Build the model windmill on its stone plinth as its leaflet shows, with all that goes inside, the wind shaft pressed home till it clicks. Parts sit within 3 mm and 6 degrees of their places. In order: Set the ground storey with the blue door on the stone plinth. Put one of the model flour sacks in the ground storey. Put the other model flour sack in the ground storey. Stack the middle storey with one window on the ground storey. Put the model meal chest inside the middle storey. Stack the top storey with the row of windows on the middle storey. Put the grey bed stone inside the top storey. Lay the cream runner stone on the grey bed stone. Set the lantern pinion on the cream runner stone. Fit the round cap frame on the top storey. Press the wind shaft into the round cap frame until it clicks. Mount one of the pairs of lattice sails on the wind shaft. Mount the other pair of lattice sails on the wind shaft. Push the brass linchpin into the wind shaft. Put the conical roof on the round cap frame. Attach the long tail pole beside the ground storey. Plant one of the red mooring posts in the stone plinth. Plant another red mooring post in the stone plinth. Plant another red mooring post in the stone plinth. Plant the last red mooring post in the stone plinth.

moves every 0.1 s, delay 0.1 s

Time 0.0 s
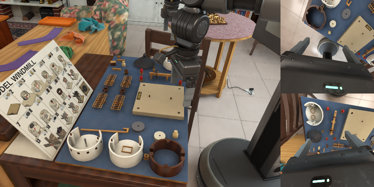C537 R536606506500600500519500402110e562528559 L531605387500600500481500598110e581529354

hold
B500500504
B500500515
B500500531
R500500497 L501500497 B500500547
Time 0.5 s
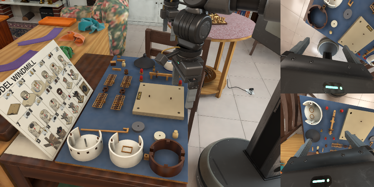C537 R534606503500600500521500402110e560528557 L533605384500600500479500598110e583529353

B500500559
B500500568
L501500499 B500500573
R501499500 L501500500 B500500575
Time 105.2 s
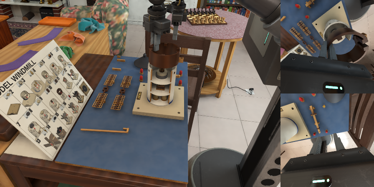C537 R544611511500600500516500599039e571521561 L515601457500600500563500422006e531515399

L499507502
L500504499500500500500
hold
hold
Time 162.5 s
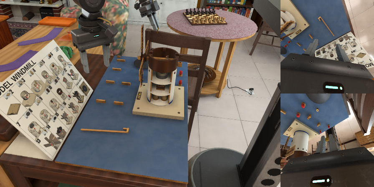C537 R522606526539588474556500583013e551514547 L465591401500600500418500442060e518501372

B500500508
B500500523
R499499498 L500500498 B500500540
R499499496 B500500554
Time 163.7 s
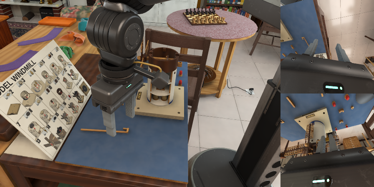C537 R496606474546588491520499598013e514514504 L490591337500600500446500416060e550501330

R500500503
R500500504 L499499504
hold
hold
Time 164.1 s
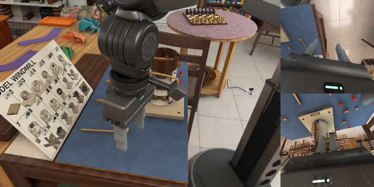C537 R494606468547588493516500599013e512514499 L494591331500600500450500413060e554501327

hold
hold
R501491490
R501484481
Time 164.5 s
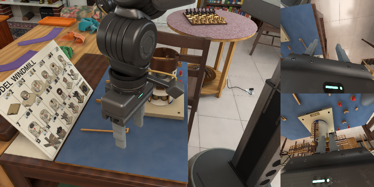C537 R494606468547588493516500599013e512514499 L494591331500600500450500413060e554501327

R500478469
R502479462500499500500e501483472
R509487466
R515497478
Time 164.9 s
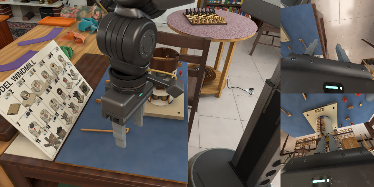C537 R494598456546588493515500599013e512508490 L494591332500600500450500414060e554501327

R514503490
R509503498
R504503501
hold
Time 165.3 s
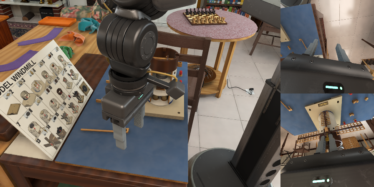C537 R499598451546588493515500599013e512509492 L494591331500600500450500413060e554501327

hold
hold
hold
hold
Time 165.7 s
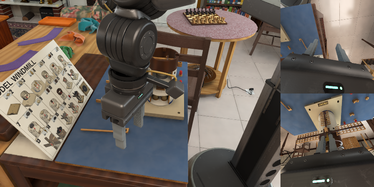C537 R499599451547588493515500599013e512509492 L494591331500600500450500414060e554501327

hold
hold
hold
hold
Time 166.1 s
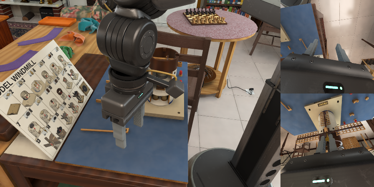C537 R499599452547588493515500599013e512509492 L494591332500600500450500414060e554501327

R501501499500499500500
R502503499
R502504500
R501505500
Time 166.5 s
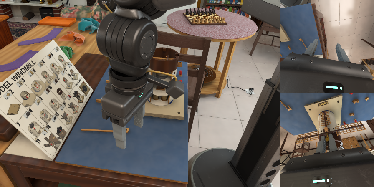C537 R500600451547588493514500599013e512510492 L494591331500600500450500414060e554501327

R500505500
R500505500
hold
hold
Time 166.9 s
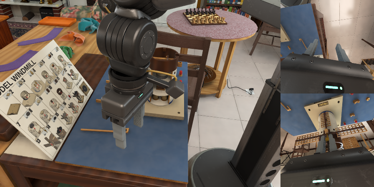C537 R500602451547588493515500599013e511511492 L494591331500600500450500414060e554501327

hold
R500500500
R500501500
R500503500
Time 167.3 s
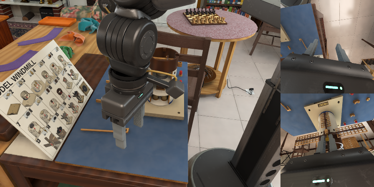C537 R499602451547588493515500599013e511511492 L494591331500600500450500414060e554501327

R500505500
R500505500
R500505500
R500504500
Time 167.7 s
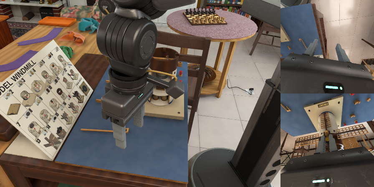C537 R500603451547588493514500599013e511512491 L494591331500600500450500414060e554501327

R500505500
R500500500
hold
hold
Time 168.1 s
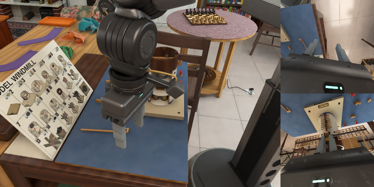C537 R499604451547588493514500599013e511513491 L494591331500600500450500414060e554501327

hold
hold
R500500500
hold
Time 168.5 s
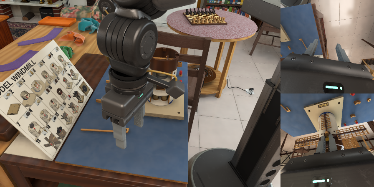C537 R499604451547588493514500599013e511513491 L494591331500600500450500414060e554501327

R500496500
R500490500
R500488500
R501490500
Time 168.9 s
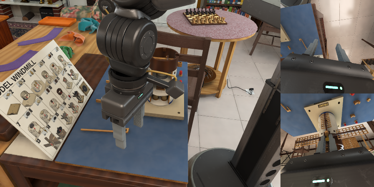C537 R499602451547588493515500599013e512511492 L494591331500600500450500414060e554501327

R501494500
hold
hold
hold
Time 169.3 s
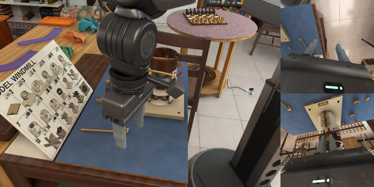C537 R499600451547588493515500599013e512510492 L494591331500600500450500414060e554501327

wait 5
R500501500500499500500
R500502501
R500504501
R500505500500500501500
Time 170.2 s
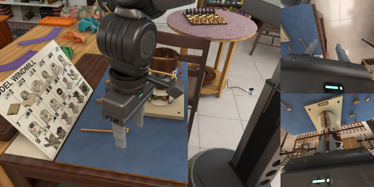C537 R499600451547588494514500599013e512510491 L494591331500600500450500414060e554501327

R500504500
R500502500
hold
hold
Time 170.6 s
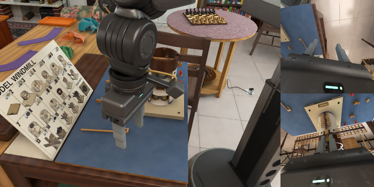C537 R499602451546589494514500599013e511511492 L494591331500600500450500414060e554501327

hold
R500501500
R500502500
R500504501
R500505501
R500505500
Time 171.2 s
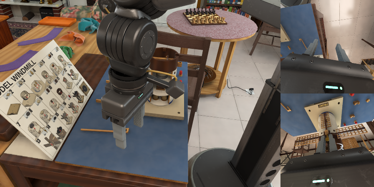C537 R499603451546589494514500599013e511511491 L494591331500600500450500414060e554501327

R500504500
R500504500
R500504500
R500504500
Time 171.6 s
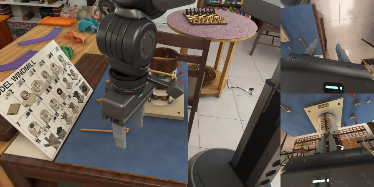C537 R499605451546589494514500599013e511513491 L494591331500600500450500414060e554501327

hold
hold
hold
R500500500499500500525
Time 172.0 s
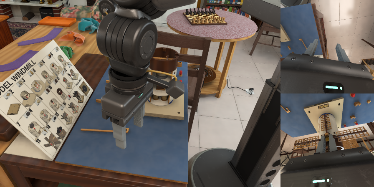C537 R499606451546589494514500599013e511513491 L494591331500600500450500414060e554501327

hold
hold
hold
hold
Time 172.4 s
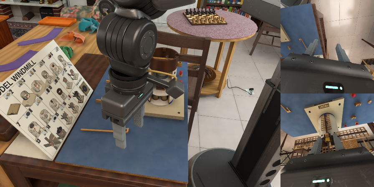C537 R499606451546588493514501599038e511514491 L494591331500600500450500414060e554501327

hold
R497494501
R491483503
R482475513501500502500
R474473530501500504500
R470480547501500506500
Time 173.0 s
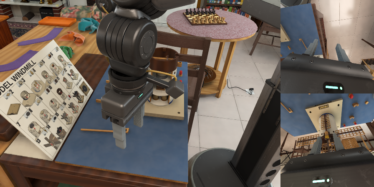C537 R494599455545589494514500599038e512507492 L494591331500600500450500414060e554501327

R470489557501501507500
R474499562501501508500
R479506564501500509500
R487514563502500509500
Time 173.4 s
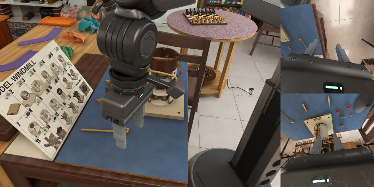C537 R484595475537593494515500599038e513504501 L494591331500600500450500414060e554501327

R497521561502500509500
R507528558502501510500e516514563
R515533555501501510500e521521566
R521537550501500510500e525524563
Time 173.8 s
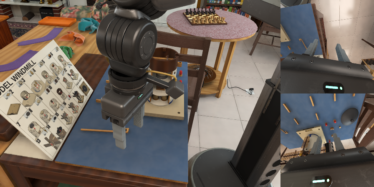C537 R483603499525597496515500599038e517506522 L494591331500600500450500414060e554501327

R526540546501500510500e530528560
R529541542501501509500
R531542540501501509500
R529538536501500508500
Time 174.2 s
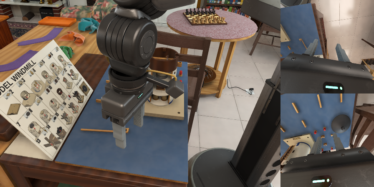C537 R494621520511599498516500599038e532519550 L494591332500600500450500414060e554502327

R528537534501500506500e531523533
R523532528500500505500e525520525
R517528522500501504500
R510523512500500503500
